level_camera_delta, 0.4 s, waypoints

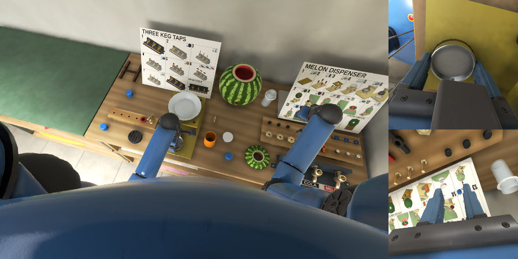R 495 714 382, 20 88 44, -88 -3 47, 36. L -94 822 295, -1 100 0, 26 0 97, 79. Base. Camera 864, 0 91 41, 100 0 0

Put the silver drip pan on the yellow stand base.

R500500500 L500508500500500499495 B500500500
